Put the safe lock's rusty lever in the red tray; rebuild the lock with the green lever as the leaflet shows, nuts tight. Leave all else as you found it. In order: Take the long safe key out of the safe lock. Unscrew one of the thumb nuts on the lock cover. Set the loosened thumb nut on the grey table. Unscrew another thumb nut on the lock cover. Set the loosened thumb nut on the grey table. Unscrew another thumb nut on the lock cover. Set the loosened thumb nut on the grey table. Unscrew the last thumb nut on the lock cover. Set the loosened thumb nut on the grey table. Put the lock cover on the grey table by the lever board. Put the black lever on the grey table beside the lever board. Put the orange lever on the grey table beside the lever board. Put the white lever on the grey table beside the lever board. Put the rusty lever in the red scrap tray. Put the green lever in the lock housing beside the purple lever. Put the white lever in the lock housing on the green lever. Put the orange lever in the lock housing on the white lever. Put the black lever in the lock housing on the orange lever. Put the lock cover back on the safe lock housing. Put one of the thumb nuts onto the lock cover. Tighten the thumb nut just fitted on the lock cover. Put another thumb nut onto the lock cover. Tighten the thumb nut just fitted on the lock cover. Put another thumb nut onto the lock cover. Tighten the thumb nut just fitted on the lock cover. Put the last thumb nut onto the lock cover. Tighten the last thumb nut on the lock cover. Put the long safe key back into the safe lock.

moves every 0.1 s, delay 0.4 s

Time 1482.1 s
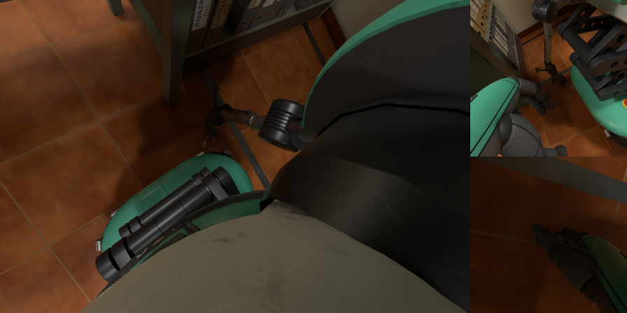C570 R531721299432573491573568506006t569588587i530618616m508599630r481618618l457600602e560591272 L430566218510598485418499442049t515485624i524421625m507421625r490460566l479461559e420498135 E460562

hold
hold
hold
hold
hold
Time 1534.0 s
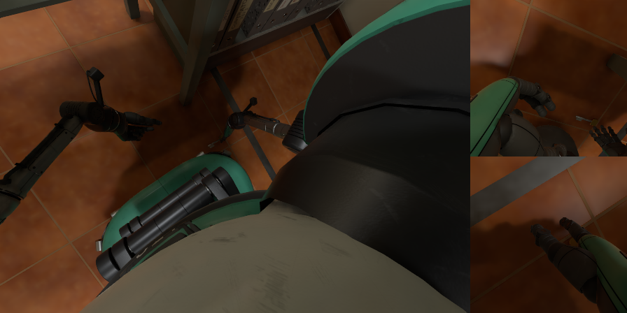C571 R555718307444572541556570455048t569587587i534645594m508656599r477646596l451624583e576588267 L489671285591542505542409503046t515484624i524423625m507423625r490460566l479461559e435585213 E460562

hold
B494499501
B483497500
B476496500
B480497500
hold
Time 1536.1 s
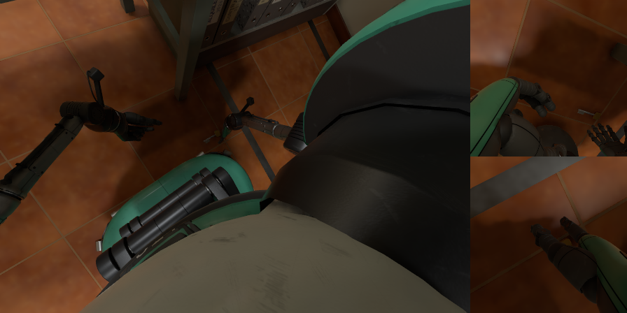C571 R548717305439570537558571460048t569587587i534646593m506654601r477646596l450623582e575588266 L489672285591542505542409503046t515484624i524423625m507423625r490460566l479461559e435585213 E460562

R473497494501490501500
R475496494500491502500
R481497495500493501500
R486498496500495501500
R493499498500497501500
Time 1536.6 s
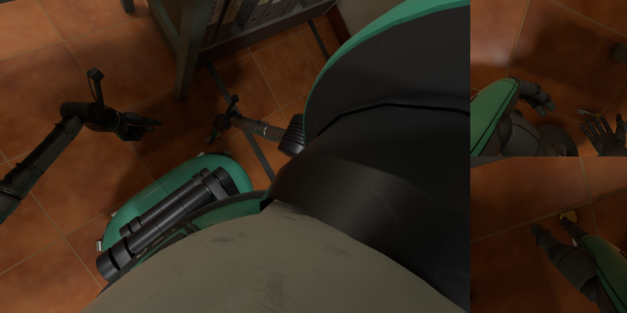C571 R533716302432568526563573472048t569587587i534646593m506654601r477646596l450624582e571590265 L489672285591542505542409503046t515484624i524423625m507423625r490460566l479461559e435585213 E460562

hold
hold
hold
hold
hold
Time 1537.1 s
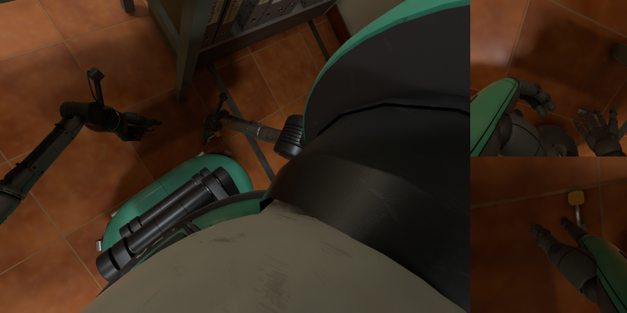C571 R525715299428567519564574478048t569587587i534646593m506654601r477646596l450624582e570590265 L489672285591542505542409503046t515484624i524423625m507423625r490460566l479461559e435585213 E460562

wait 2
R501504499
R501508499
R500508499
R500506498500499500500
R501503490500494499500
R502500484500489499500
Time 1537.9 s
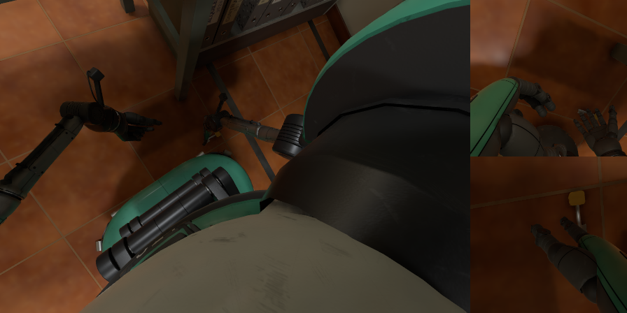C571 R525717299428567519564574478048t569587587i534646593m506654601r477646596l450624582e568591266 L489672285591542505542409503046t515484624i524423625m507423625r490460566l479461559e435585213 E460562

R502499481500486500500e510498500
R502499483500485500500
R502499484500485500500
R504500484500486500500
R504500484500486501500
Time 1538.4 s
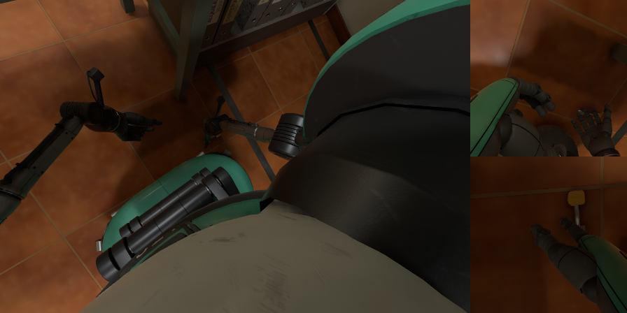C571 R526718293427567509566574487048t569587587i534646593m506654602r477646596l450624582e568590266 L489672285591542505542409503046t515484624i524423625m507423625r490460566l479461559e435585213 E460562

R505499484500485500500
R506499485500485500500
R506500487500486500500
R506501488500486500500
R508501488500485500500
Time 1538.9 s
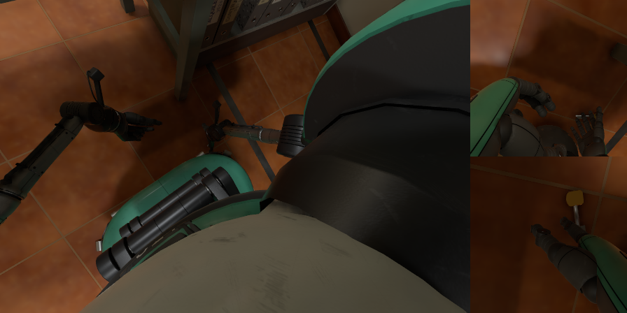C571 R528718284427567489567574506048t569587587i534646593m506654602r477646596l450624582e571589266 L489672285591542505542409503046t515484624i524423625m507423625r490460566l479461559e435585213 E460562

R510500488500485500500
R510499488500486500500
R510499488500486500500
R511499489500486500500
R512499490499485500500
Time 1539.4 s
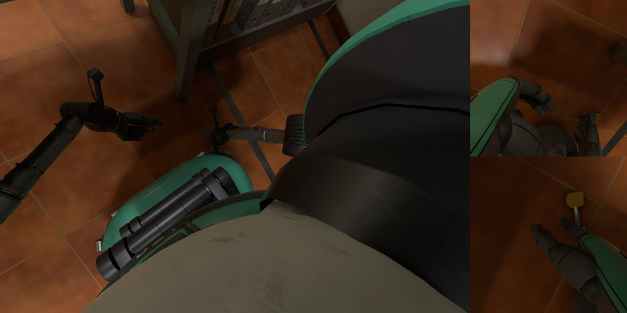C571 R532719276432567470563574524048t569587587i534646593m506654602r477646596l450624582e573589267 L489672285591542505542409503046t515484624i524423625m507423625r490460566l479461559e435585213 E460562

R511498492499486500500
R506492495500492500500e512494506
R500486497e518492504
R498489499e514494502
R499496500500500500500
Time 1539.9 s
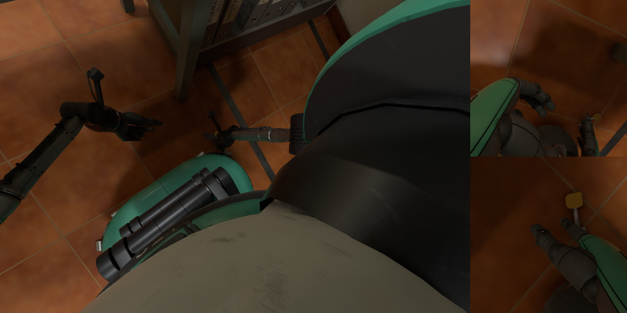C571 R538718270442567453555574539048t569587587i534646593m506654602r477646596l450624582e576587269 L489672285591542505542409503046t515484624i524423625m507423625r490460566l479461559e435585213 E460562

hold
R500499500
hold
hold
hold
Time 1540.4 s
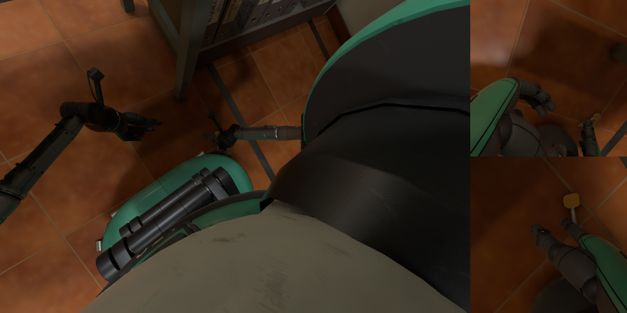C570 R538714269443567452554574540048t569587587i534646593m506654602r477646596l450624582e581585270 L490671285591542505542409503046t515484624i524423625m507423625r490460566l479461559e435585213 E460562

R499500502
R495500507501500500500
R490500515502501501500e495503497
R487499522503502502500e493504494
R487499526504503502500e491505493
R488499531504505501500e489505492
R491499532504506501500e487506491
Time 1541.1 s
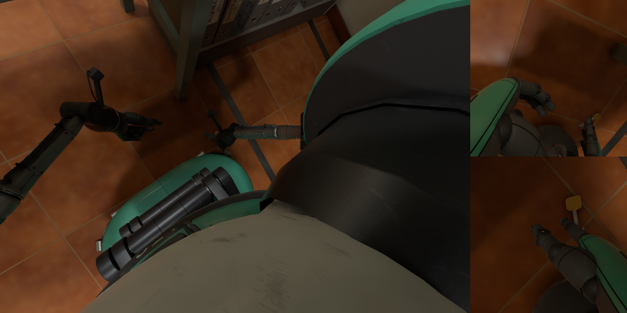C570 R536714273443568454554574541048t569587587i534646593m506654602r477646596l450624582e580586270 L490671285591542505542409503046t515484624i524423625m507423625r490460566l479461559e435585213 E460562

R495499530503506501500e487506490
R501499526502506500500e487506489
R505500521501507500500e487505489
R509501514500508500500e488504489
R512502507499508500500e488504489
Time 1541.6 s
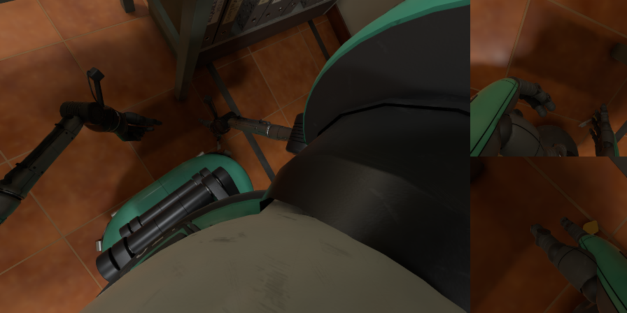C571 R531714288437568463555573541048t569587587i534646593m506654602r477646596l450624582e575589266 L489672285591542505542409503046t515484624i524423625m507423625r490460566l479461559e435585213 E460562

R514503500498507500500e490503489
R513503496498506500500e491503490
R511503493498505500500e493502492
R508502493498504500500e494501494
R505501494498503500500e496501496
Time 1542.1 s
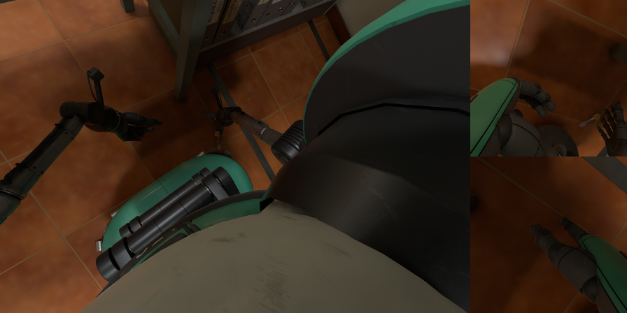C571 R535715295433568470560573532048t569587587i534646593m506654602r478646596l450624582e568591260 L489672285591542505542409503046t515484624i524423625m507423625r490460566l479461559e435585213 E460562

R503501497e498501498
hold
hold
R499499501
hold
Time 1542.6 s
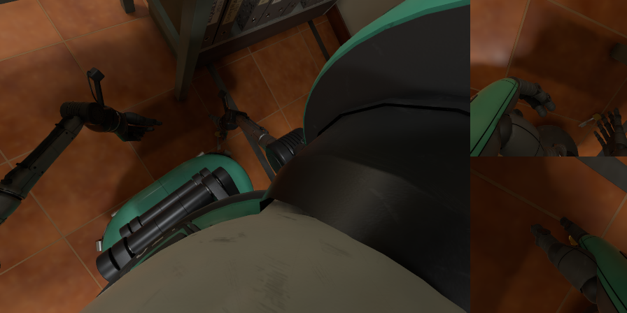C571 R539716292431567472562575526048t569587587i534646593m506654602r478646596l450624582e566591257 L490672285591542505542409503046t515484624i524423625m507423625r490460566l479461559e435585213 E460562

R501501501
R503503502500502500500
R503505503500503500500
R502505501
R500504501
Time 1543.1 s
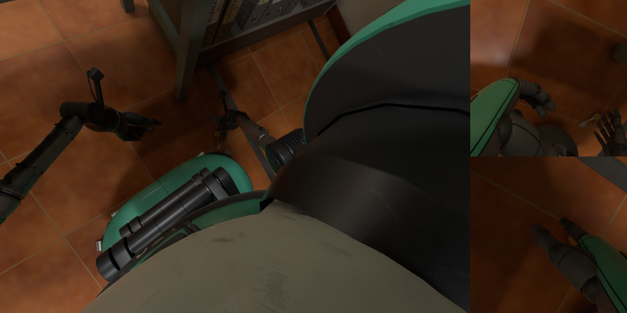C571 R539716292431567472562574526048t569587587i534646593m506654602r477646596l450624582e566592258 L489671285591542505542409503046t515484624i524423625m507423625r490460566l479461559e435585213 E460562

hold
hold
hold
R501502500
R501504500
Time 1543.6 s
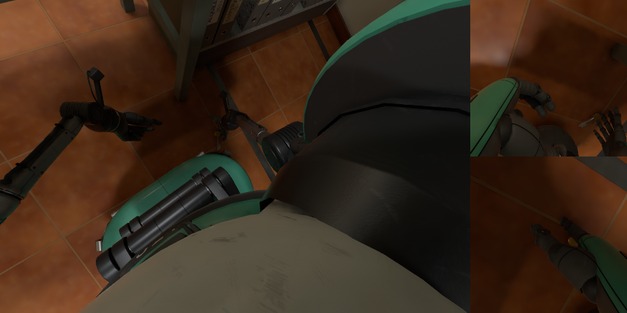C571 R540718293430567474562575524048t569587587i534646593m506654602r478646596l450624582e563592261 L489671285591542505542409503046t515484624i524423625m507423625r490460566l479461559e435585213 E460562

R501505500
R500505499
R502505494m501505493
R502504490m502507490
R503502487m503509487
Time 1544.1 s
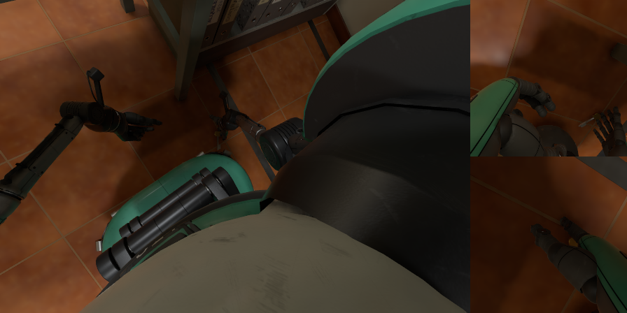C570 R540719294430567475563574524047t569587587i534646593m504653602r477646596l450624582e562592264 L489671285591542505542409503046t515484624i524423625m507423625r490460566l479461559e435585213 E460562

R500501500499500500500i500499501m503510486r500501498l501500501 L500501501
R501501502498501500500m504510485 L500500501
Rm504510484
Rm502507488r499503496
Rm501506488r499503495
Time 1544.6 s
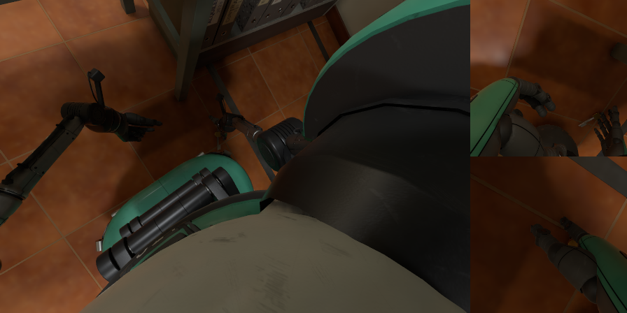C570 R540721293437574475567568531046t569587587i534646594m503651605r478646596l450624582e561592263 L490672285591542505542409503046t515484624i524423625m507423625r490460566l479461559e435585213 E460562

Rm501506488
R501498500m500505489r500501498
R501495500m500505489r500502497
R500492499m499503492
R500490499m499499501r500502497
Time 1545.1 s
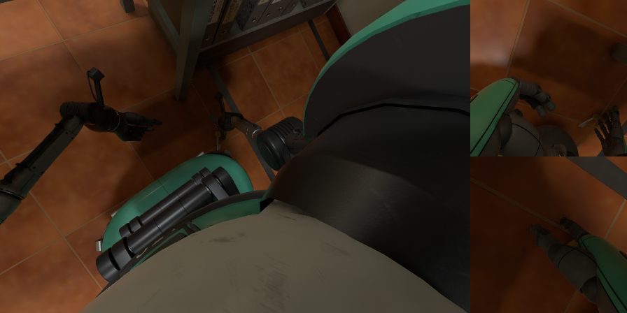C570 R540721293436572474567569528050t569587587i534645594m507659595r477646596l451624583e561592263 L490672285591542505542409503046t515484624i524423625m507423625r490460566l479461559e435585213 E460562

R500490499m499496507
R500494500m499496507
hold
hold
R500499500
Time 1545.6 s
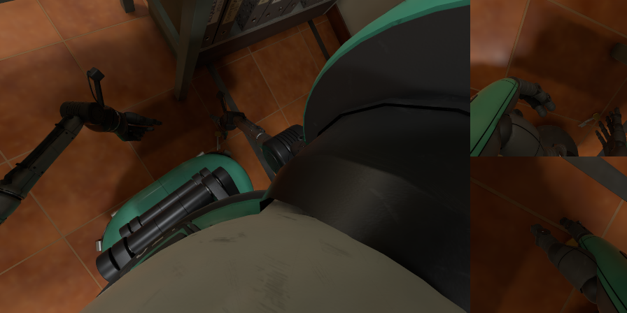C571 R541717293435572474566570528050t569587587i534645594m506659595r478645597l451624583e565592258 L490672285591542505542409503046t515484624i524423625m507423625r490460566l479461559e435585213 E460562

hold
hold
hold
hold
R499500500
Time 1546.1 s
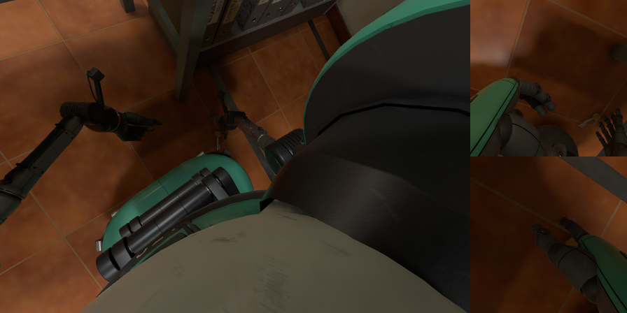C571 R541717293435571474566570528048t569587587i534645594m506655600r478645598l451624583e566591257 L490672285591542505542409503046t515484624i524423625m507423625r490460566l479461559e435585213 E460562

hold
hold
R500500499
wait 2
R501499499500498501500
R502498496498494502500
R503497493497490504500
R502497494497490505500
R502497496498494503500
hold
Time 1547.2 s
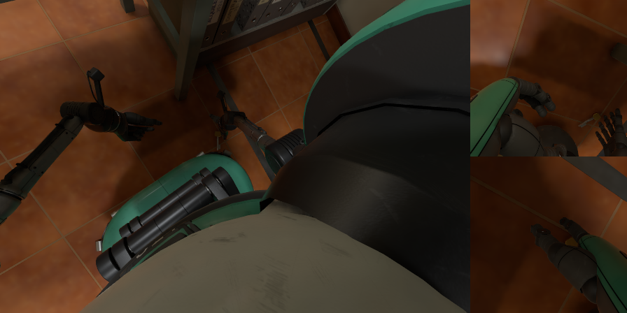C571 R541717293435571473564571529048t569587587i534645594m506655600r478645598l451624583e566591257 L490672285591542505542409503046t515484624i524423625m507423625r490460566l479461559e435585213 E460562

hold
hold
R500503501
R500505501500501500500
R500505500
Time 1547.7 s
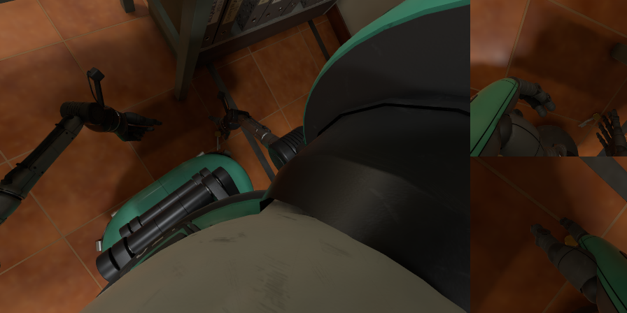C571 R541715290435566463557575533048t569587587i534645594m506655600r478645598l451624583e568591258 L490672285591542505542409503046t515484624i524423625m507423625r490460566l479461559e435585213 E460562

R500504500500501500500
R500504500
R500503500
R499502500
R500502500
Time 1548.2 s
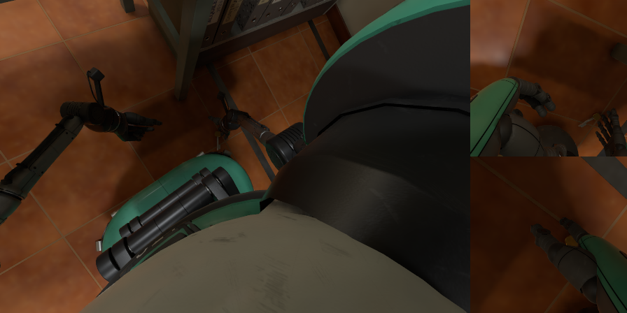C571 R541717290434566463557575533048t569587587i534645594m506655600r478645598l451624583e565591261 L490672285591542505542409503046t515484624i524423625m507423625r490460566l479461559e435585213 E460562

R500502500
hold
hold
Rm500502497
Ri500497503m500500499r500501499l500498502
